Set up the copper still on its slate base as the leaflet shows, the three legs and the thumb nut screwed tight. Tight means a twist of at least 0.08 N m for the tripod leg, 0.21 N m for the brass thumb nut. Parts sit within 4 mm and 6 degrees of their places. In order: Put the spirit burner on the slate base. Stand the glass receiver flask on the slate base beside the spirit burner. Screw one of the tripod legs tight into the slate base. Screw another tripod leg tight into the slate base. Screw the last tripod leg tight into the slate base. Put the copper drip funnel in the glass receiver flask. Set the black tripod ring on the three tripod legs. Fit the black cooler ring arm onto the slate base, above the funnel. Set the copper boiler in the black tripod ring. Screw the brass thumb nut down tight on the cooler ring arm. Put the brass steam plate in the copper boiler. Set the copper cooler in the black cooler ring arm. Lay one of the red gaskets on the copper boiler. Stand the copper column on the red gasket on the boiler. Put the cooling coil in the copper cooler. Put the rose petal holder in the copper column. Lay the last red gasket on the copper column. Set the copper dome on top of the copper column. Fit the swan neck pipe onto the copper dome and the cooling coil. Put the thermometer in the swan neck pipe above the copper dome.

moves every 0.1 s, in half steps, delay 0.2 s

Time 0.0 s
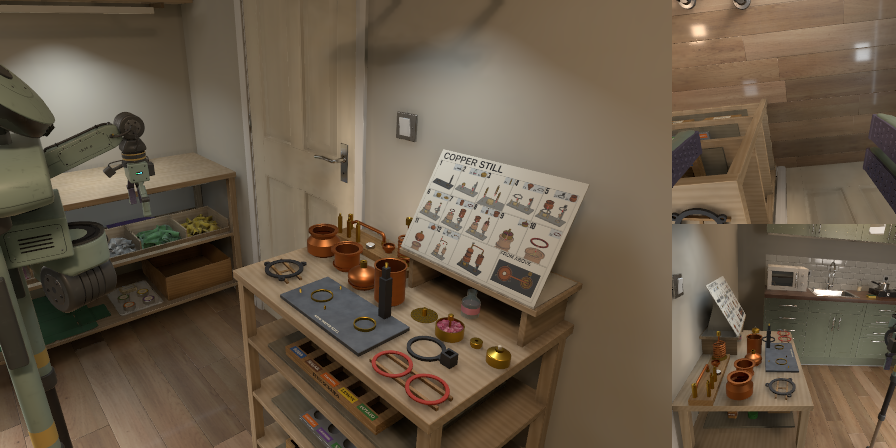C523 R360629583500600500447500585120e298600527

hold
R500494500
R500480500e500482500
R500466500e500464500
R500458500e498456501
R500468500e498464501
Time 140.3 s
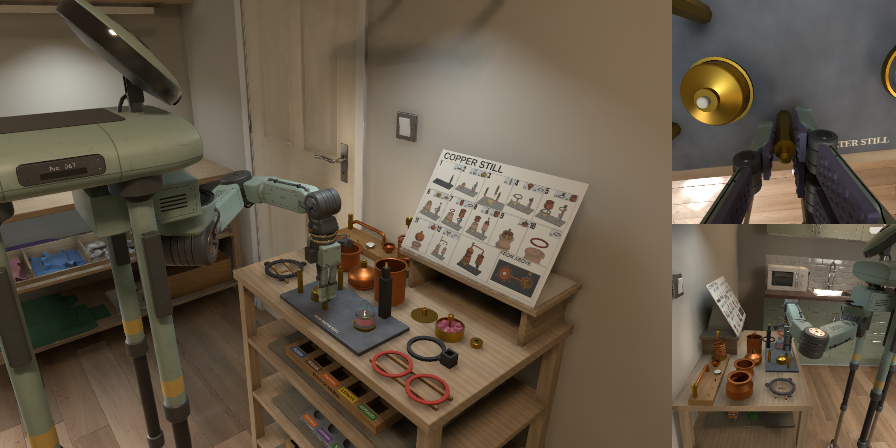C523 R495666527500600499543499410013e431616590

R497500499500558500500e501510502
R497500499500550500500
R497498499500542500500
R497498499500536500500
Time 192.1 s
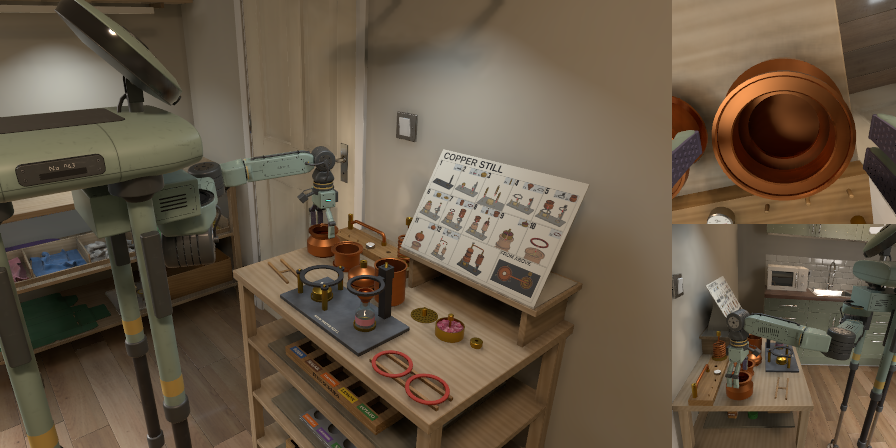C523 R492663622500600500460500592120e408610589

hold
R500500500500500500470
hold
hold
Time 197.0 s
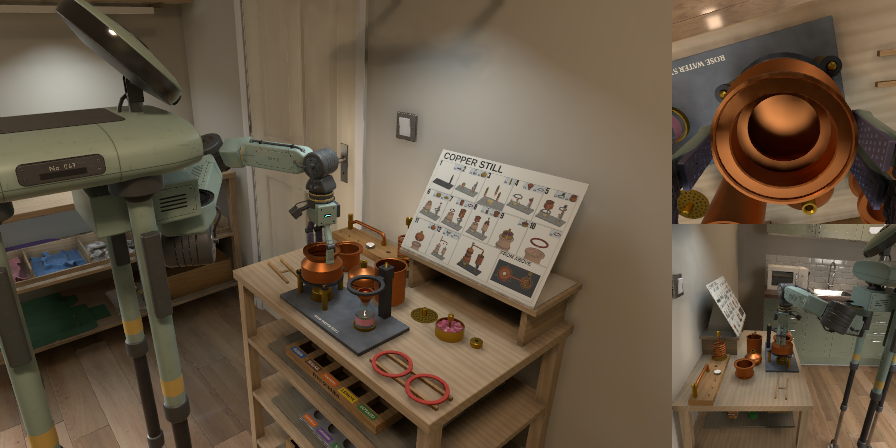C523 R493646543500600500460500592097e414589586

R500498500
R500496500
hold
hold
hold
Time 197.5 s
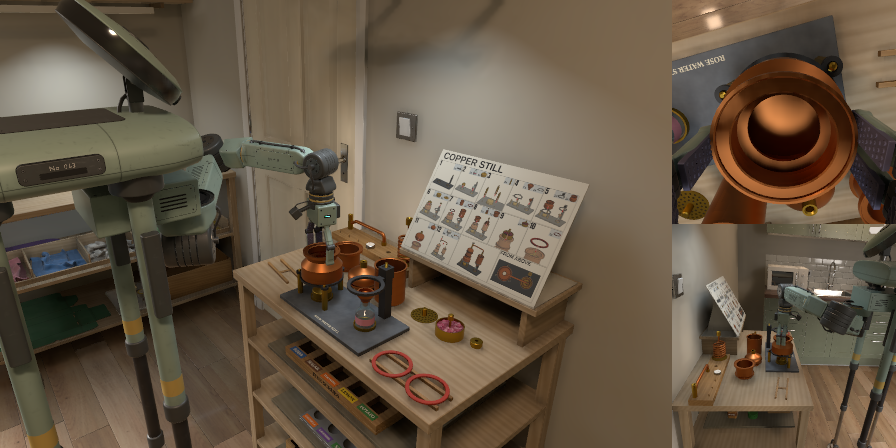C523 R493646543500600500460500592097e414589586

hold
R500498500500500500517
R500496500
hold
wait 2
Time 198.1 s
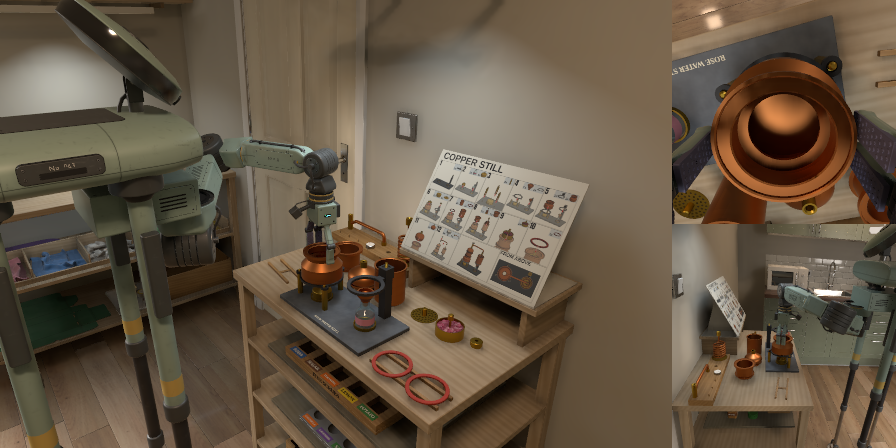C523 R493645543500600500460500592108e414589586

hold
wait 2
R500488500
R502474499
R514454493
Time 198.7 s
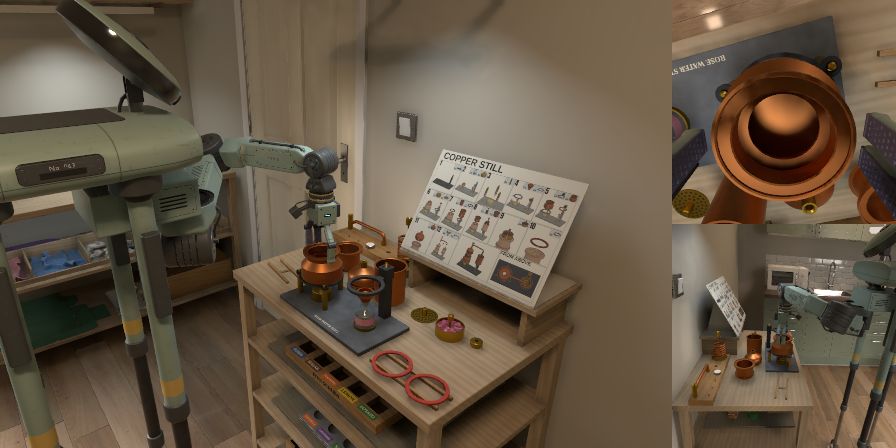C523 R493644543500600500460500592114e414589585

R529440485500500500460
R538450477500504500460
R544468475500512500460e554476491
R555484471500522500460e569486490
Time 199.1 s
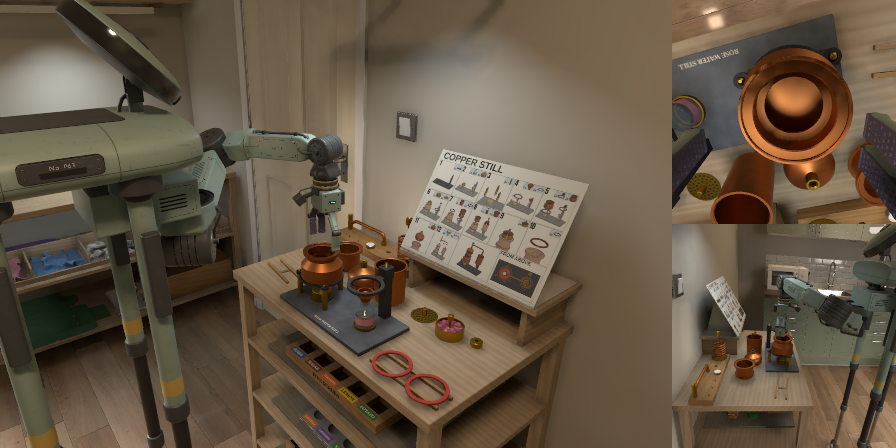C523 R498634540500600500461500592112e420584584

R568492464500530500460e583494488
R581500455500534500460e599500485
R590506450500532500461e606502476
R593508446499532498500e606506469
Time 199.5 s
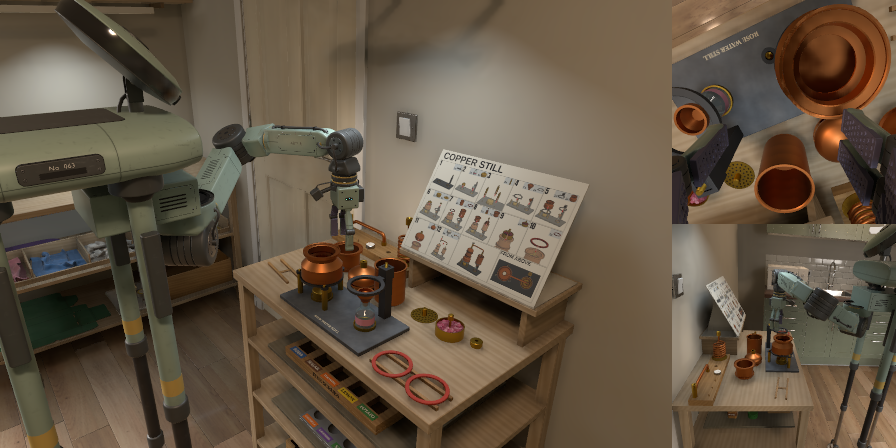C523 R514632531499600500483500599074e437582581

R598508447499532498500e606510463
R598510447499530498500e602512458
R596510448501530497500e595514452
R597510445501532497500e591516447
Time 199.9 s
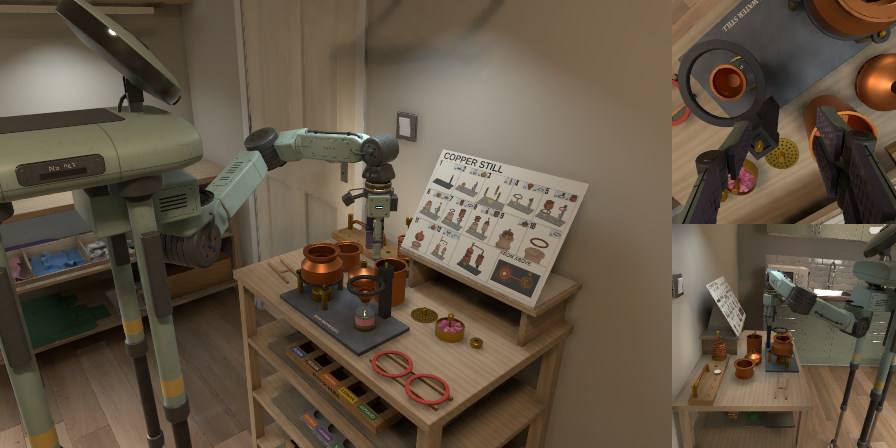C523 R532633521498600500503500600049e460584573

R598510447499532498500e589516440
R596510448499530498500
R596510448500530496500
R594512448500532496500
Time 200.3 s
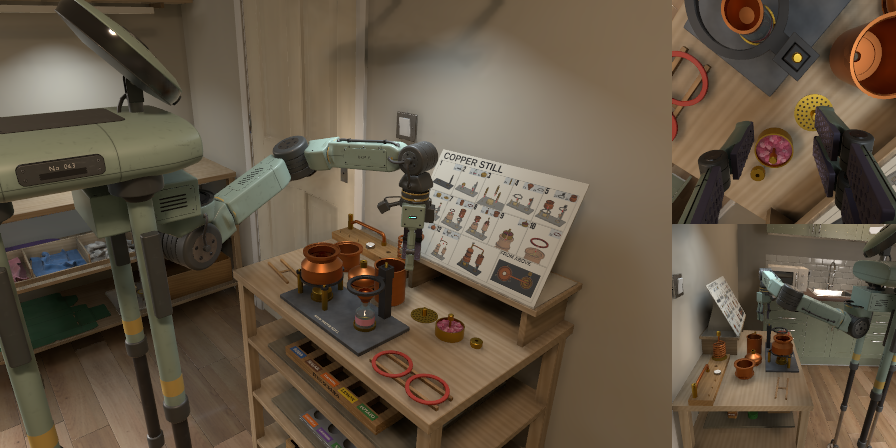C523 R555635508498600500528501596049e480587560

R596516448499534498500e571520416
R587526453499536498500e562520420
R573534462500534496500
R557542470500526496500
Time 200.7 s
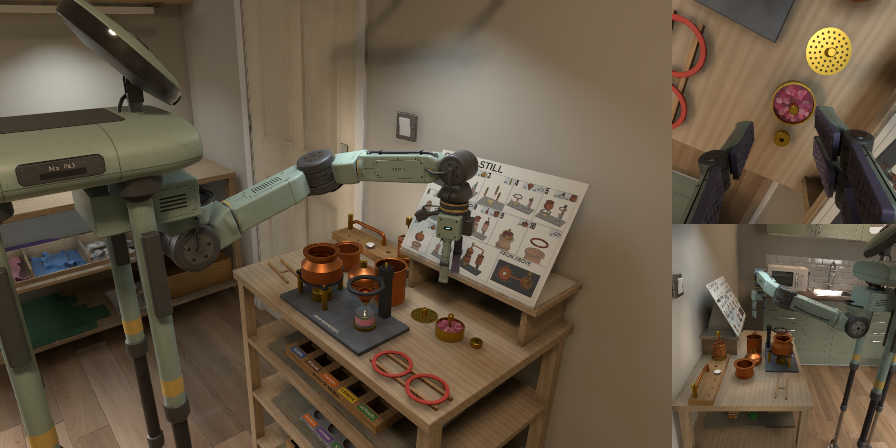C523 R574639498499600500551501586049e495592543

R549552476501516497500
R542572480
R536588482e521544471
R526594488e515544484
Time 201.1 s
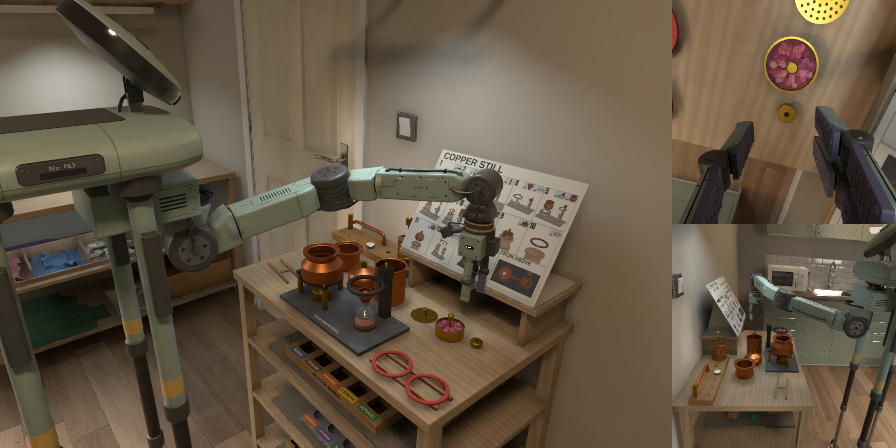C523 R583652493499600500560500580049e502600532

R514586493499500498500e509538495
R506566498
R502542499
R501518502
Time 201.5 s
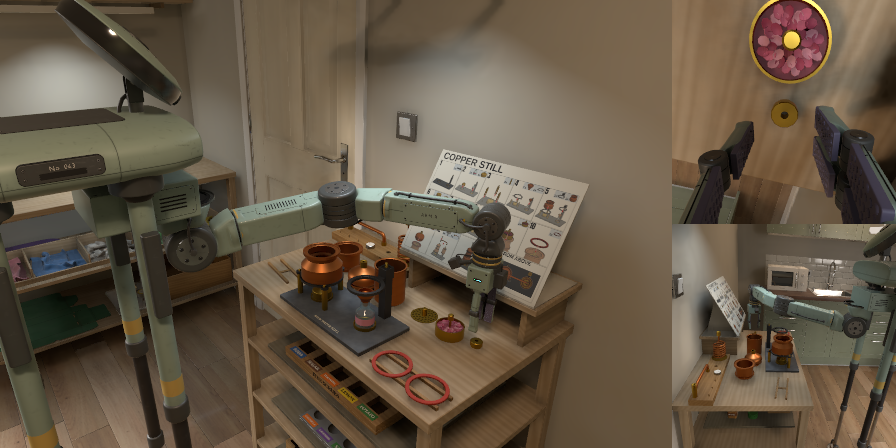C523 R586667491499600500560500580049e504608529

hold
hold
R500500500
R500502500
R500512500
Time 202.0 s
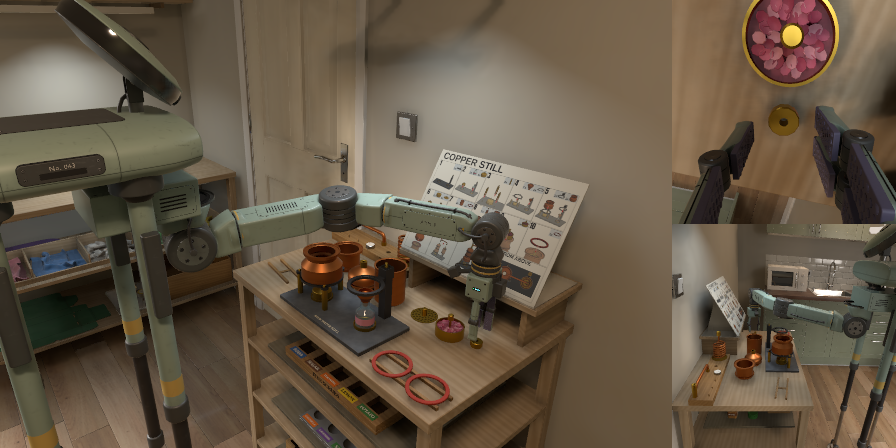C523 R586669491500600500560500580049e504609529

R502524499
R502534499
R500536500
R500526500
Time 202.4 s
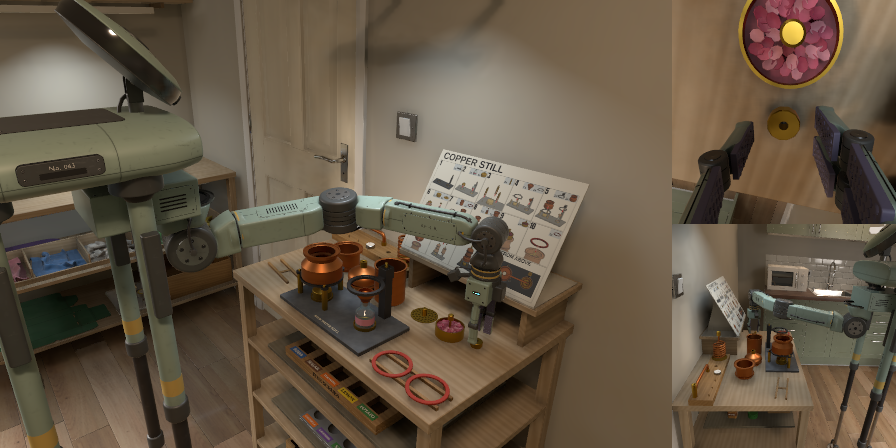C523 R587674491500600500560500580049e505611529

R500512500
hold
hold
hold
